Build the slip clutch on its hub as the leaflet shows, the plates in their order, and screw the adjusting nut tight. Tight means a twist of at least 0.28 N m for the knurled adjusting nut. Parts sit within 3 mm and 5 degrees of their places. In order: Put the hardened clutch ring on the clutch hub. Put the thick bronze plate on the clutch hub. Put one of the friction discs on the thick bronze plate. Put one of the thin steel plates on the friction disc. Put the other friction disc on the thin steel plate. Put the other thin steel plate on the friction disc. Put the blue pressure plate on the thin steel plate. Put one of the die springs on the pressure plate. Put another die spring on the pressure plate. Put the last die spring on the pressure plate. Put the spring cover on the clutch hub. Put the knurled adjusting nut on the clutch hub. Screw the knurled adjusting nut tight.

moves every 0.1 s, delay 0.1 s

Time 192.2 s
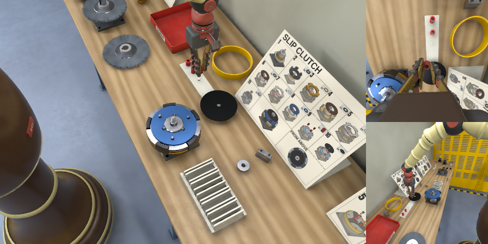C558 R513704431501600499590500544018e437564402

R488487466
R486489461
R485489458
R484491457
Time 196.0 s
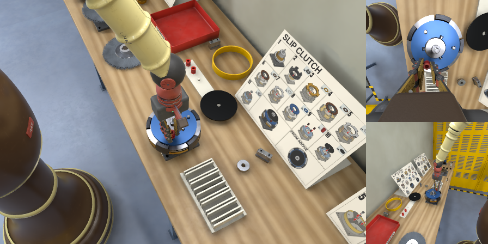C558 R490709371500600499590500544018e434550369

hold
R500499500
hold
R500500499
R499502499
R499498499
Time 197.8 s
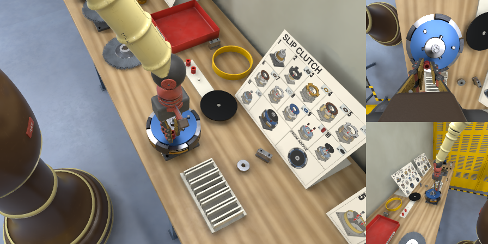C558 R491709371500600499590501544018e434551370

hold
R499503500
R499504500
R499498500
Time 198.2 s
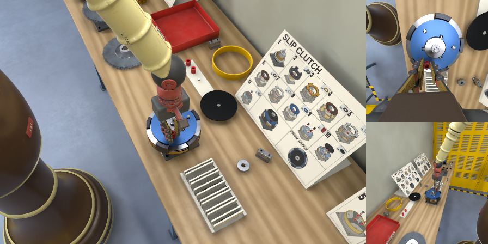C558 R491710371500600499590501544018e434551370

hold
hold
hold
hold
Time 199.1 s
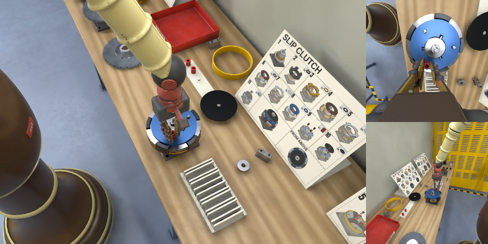C558 R491710371500600499590501544020e434551369

hold
hold
hold
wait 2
R499490499
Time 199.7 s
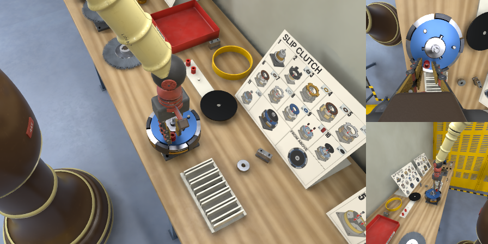C558 R491710371500600499590501544027e434551369

R499482500
R501476506
R501475514500500500505
R505478527
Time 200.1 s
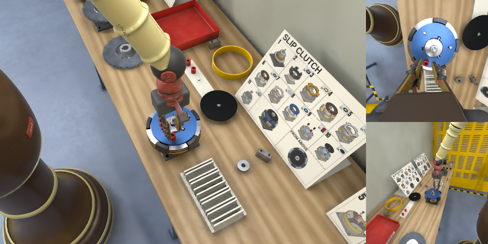C558 R491701374501600499590500544027e431545371

R506486538500501500503
R508494542
R509499542
R508502541
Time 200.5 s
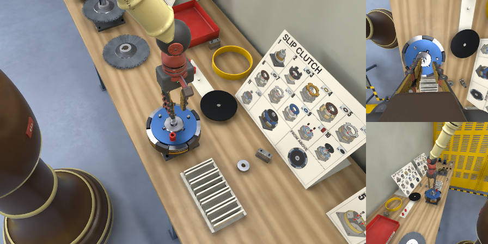C558 R495698391500600498590501543030e430546381

R508503542
R507503542
R506503541
R506503539501500500504
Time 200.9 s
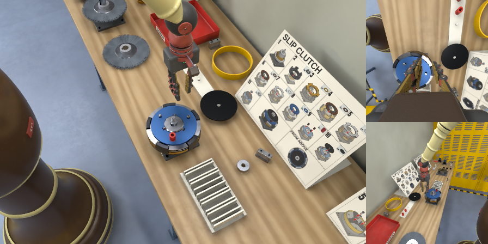C558 R499700407500600498590501543030e432550389

R507505538
R508507539
R508509540
R507512540
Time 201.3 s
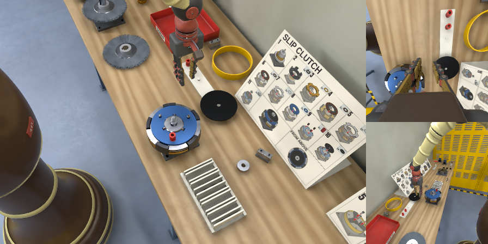C558 R502703425500600498590501543035e433556399

R506516538
R506518537
R506518536
R505518536
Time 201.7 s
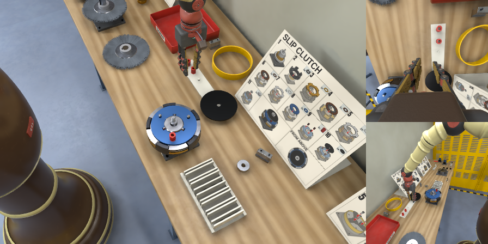C558 R506712444500600498590501543034e436571411

R504519534501500499503
R504519529501500499503
R504517522501500499503
R503513514501500499503
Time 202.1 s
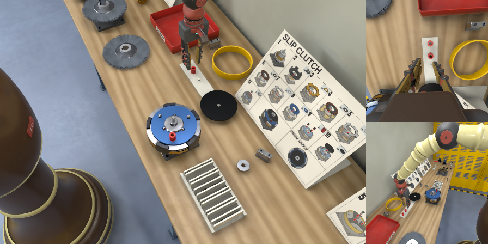C558 R508720456500600498590501543034e437581417

R501508508501500499495
R499503503
R499499501
R499498499500500500504
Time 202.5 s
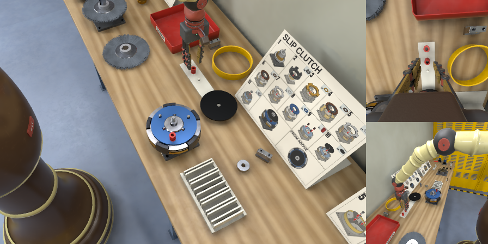C558 R509724460500600499590500543037e437587420

hold
R499498499
R499498499500500500515
hold
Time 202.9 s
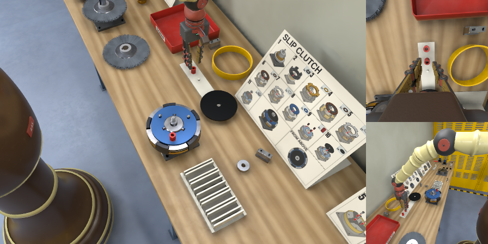C558 R509724460500600498590501543032e437587420

R498498499500500500495
hold
hold
R499498498
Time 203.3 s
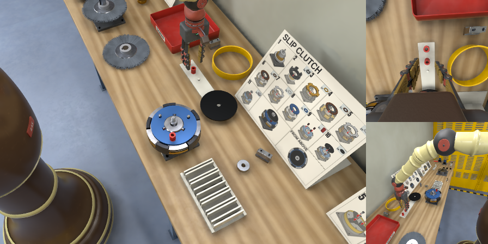C558 R509724460500600498590501543046e437587420

hold
hold
hold
R499497498
hold
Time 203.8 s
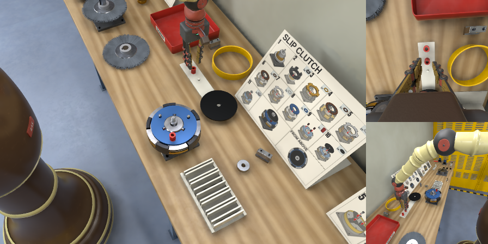C558 R509724459500600498590501543031e437587420

hold
hold
R499499499
R499501499
R499502499
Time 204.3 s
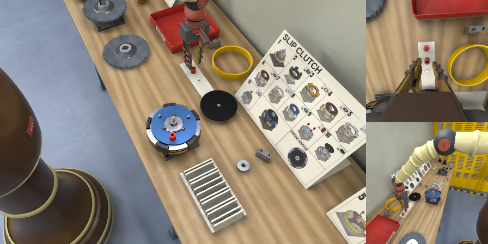C558 R509724459500600498590501543031e437588420

R499503499
R499504499
R499504499
R499503500
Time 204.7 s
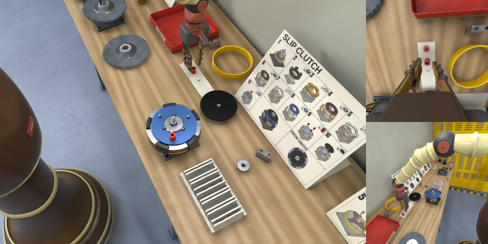C558 R509726459500600498590501543031e437589420

R499503499
R499503499
R499504498
R499504498
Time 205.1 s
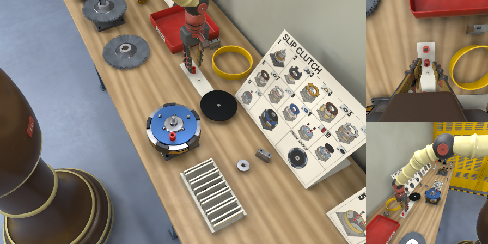C558 R510729460500600498590501543031e438591420

R499503498
R499502499
R499503499
R499504499
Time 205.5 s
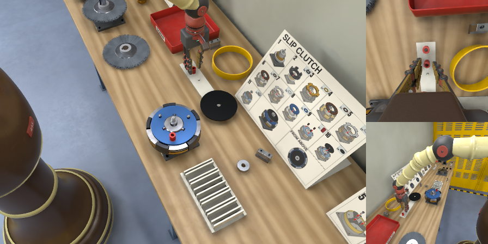C558 R510731459500600498590501543031e438594420

R499504499
R499503499
R499502499
R499500499
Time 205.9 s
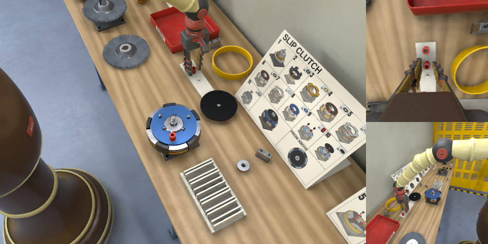C558 R510733459500600498590501543031e438596420

hold
hold
R498498499501500500482
hold
hold
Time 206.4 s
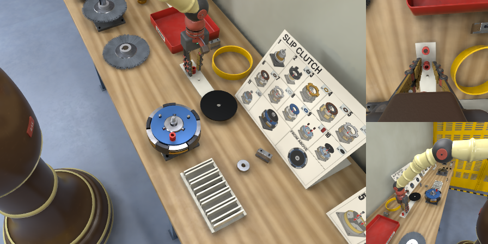C558 R509734459500600499590501543031e438596420

hold
hold
hold
hold
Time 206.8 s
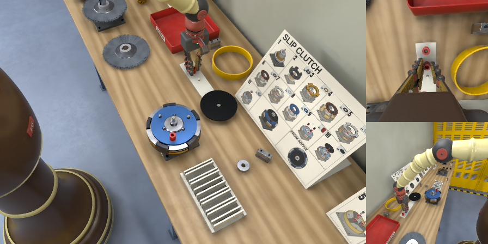C558 R509734459500600499590501543019e438596420

hold
hold
hold
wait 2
R499491498
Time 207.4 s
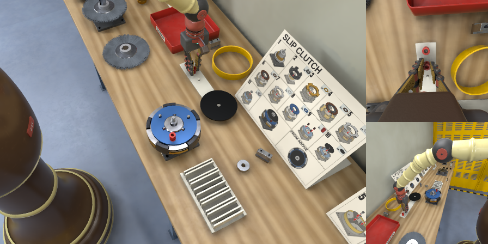C558 R509734459500600499590501543018e438596420

R499483498
R499475498
R497471496
R495466490
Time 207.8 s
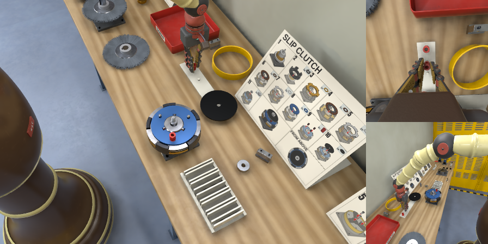C558 R509725459500600499590500543018e437588419

R493463483
R490465476
R488469472
R488475472
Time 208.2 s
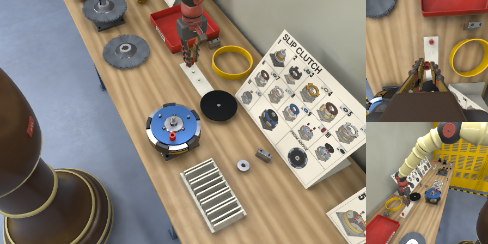C558 R506713451501600500590500543018e435575416

R488481472
R487486470
R485487468
R484488465
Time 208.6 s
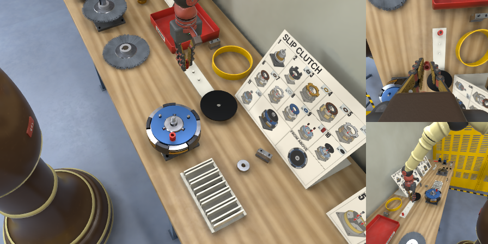C558 R500705438500600500590500543018e432560407

R485487464499500500500
R484489463
R483490462
R483493462
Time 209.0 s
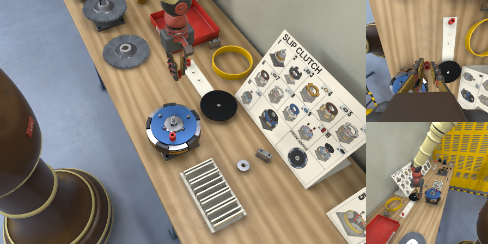C558 R493701422501600499590500543018e429551399

R484494462
R484496462
R484498464
R484502465
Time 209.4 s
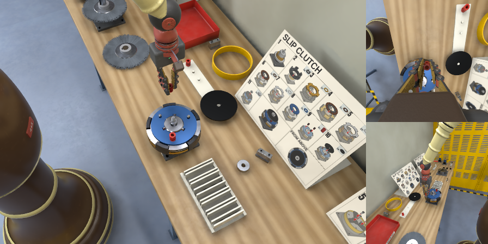C558 R487700407500600499590500543018e426545390

R484505466e506498484
R487507471
R490509477
R491512484
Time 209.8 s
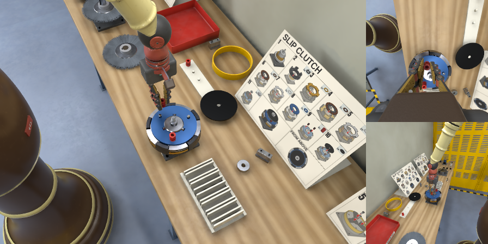C558 R481704394500600499590501543018e428544384

R495508491
R497504495
hold
hold
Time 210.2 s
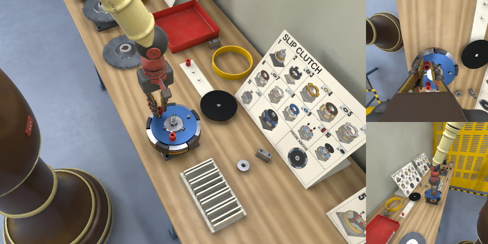C558 R480707392500600499590500543018e429546383

hold
R499499499
R499500498
R498501498
R498501497
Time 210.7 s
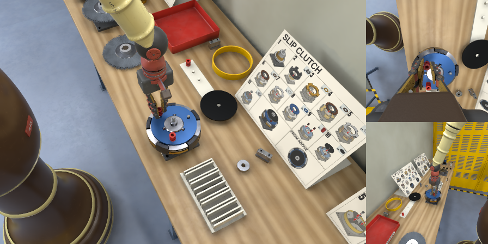C558 R480707392500600499590501543018e429546383

R498501497
R499501498
hold
R499499499
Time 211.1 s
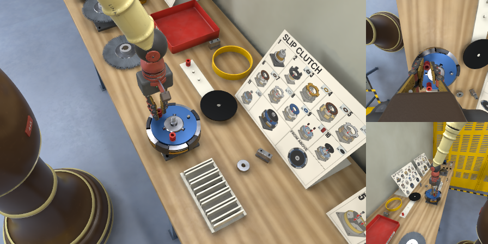C558 R479708391500600499590501543018e429547382

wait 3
R500499499
hold
R500499499
R500498499
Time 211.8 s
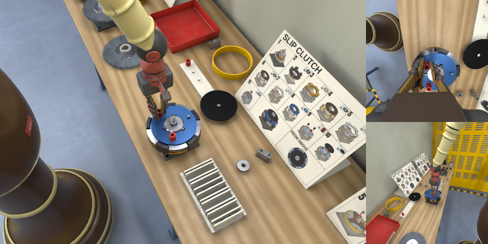C558 R480709391500600499590501543018e430547383

R500499499
R500500499
R499501499
R499502499
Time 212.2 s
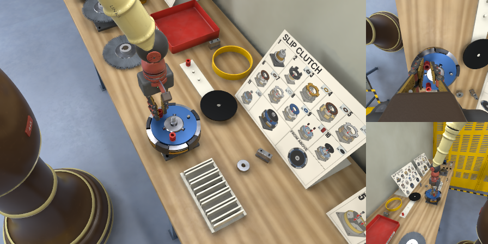C558 R480709391500600499590501543018e430547383

R499502498
R499503498
R499503499
R499498499
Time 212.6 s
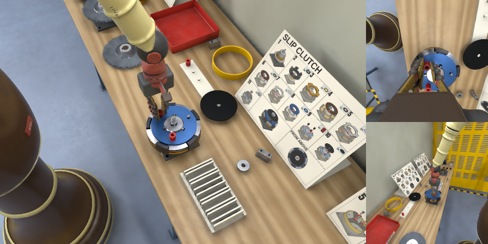C558 R480710391500600499590500543018e430548382

hold
R499497498
hold
hold
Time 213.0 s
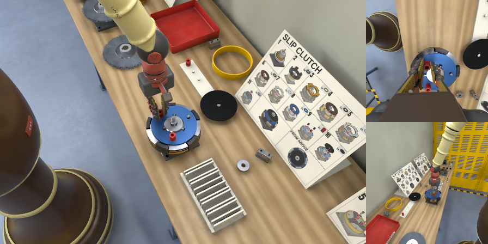C558 R480710391500600499590501543018e430548383

hold
R499499499500500500514
R499499499500500500509
hold
hold
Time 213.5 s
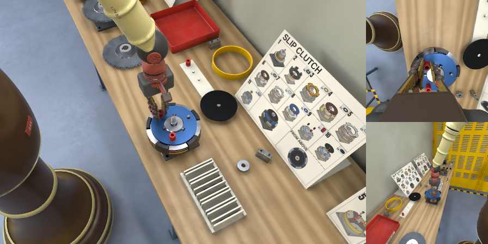C558 R480710391500600499590500543019e430548383

R499498499
hold
hold
hold
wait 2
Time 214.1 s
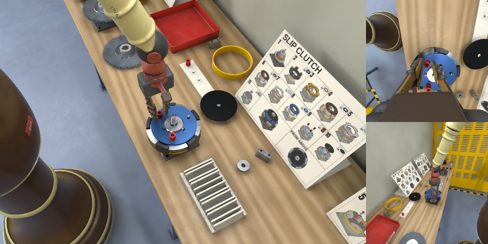C558 R480710391500600499590501543027e430548383

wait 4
R499491499
R499483500500500500504
R501480507
R503482516
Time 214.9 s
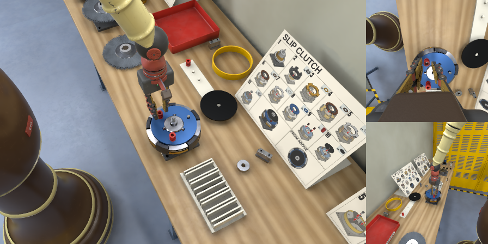C558 R480704393500600499590500543027e428544383

R506488529
R509494539501499500503
R512499542
R513502540
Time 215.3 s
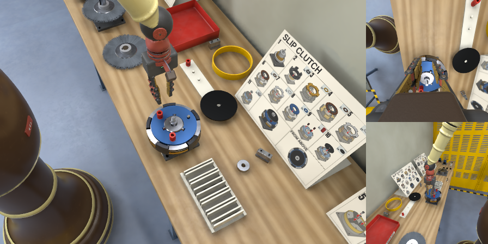C558 R484702408500600499590500544031e427545392

R513503538
R511503537
R511503538500500500505
R510504539
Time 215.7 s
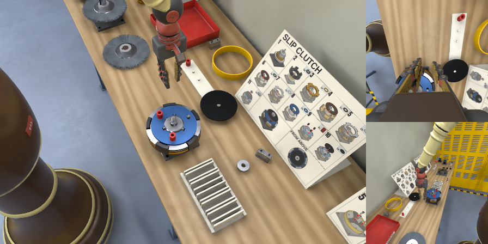C558 R490704423500600498590501544030e429550399

R510505539501500499500
R510507538
R510509537501500499505
R511510537
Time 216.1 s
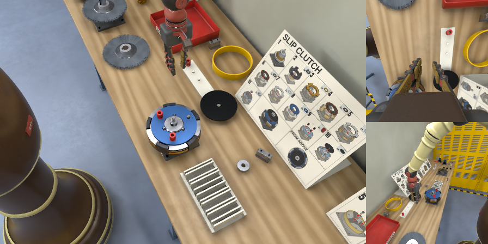C558 R495708442500600498590501544035e431561411

R510512537501500500497
R510514536
R511516534
R510517532
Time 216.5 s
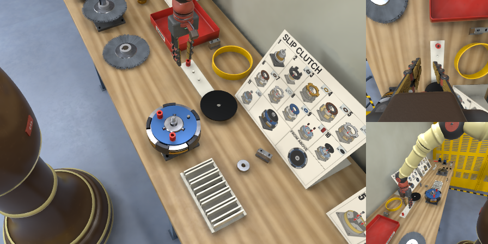C558 R501715458499600498590501544035e433574419

R508517527
R505515521
R503512515
R501508509
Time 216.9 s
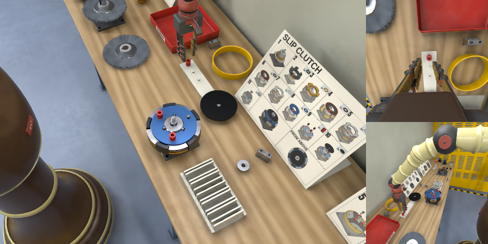C558 R504721467499600498590501544032e434584424

R501503504
hold
hold
hold
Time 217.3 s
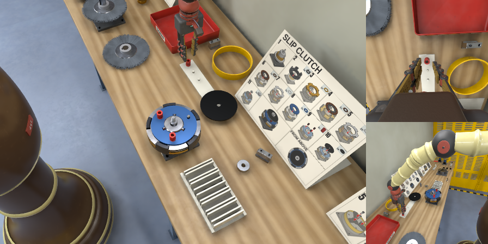C558 R504723469500600499590501544032e434588425

R499499499
R499501500
R500503501
R500503501
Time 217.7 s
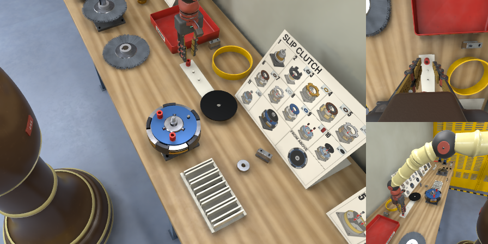C558 R504724470500600499590501544032e434588425

R500503500
R499503500
R499504499
R499504498
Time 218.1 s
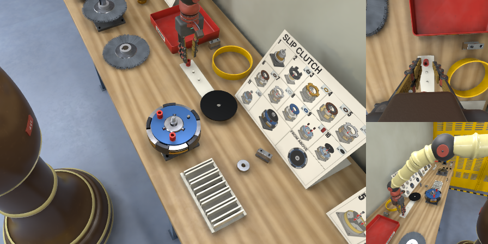C558 R505727470500600499590501544032e434591426

R499504498
R498503499
R498503499
R499504499
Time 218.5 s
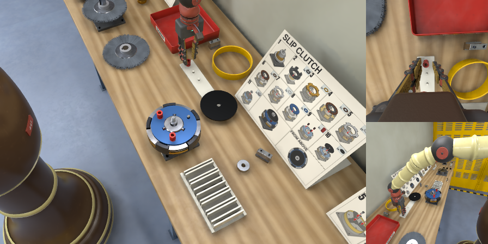C558 R505729470500600499590501544032e435593426

R499505499
R499504499
R499503499
R499503499
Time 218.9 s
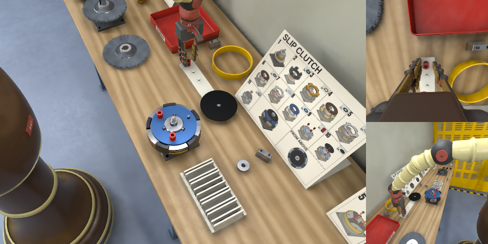C558 R505732470500600499590501544032e435596426

R498503498
R498503499
R498502499
hold
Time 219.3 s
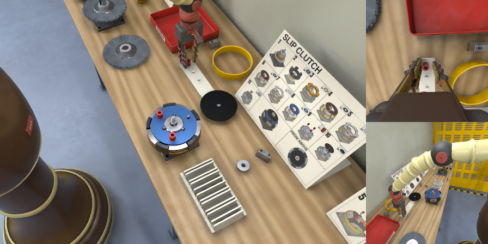C558 R505734470500600499590501544032e435598426

hold
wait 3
R499498499500500500481
hold
hold
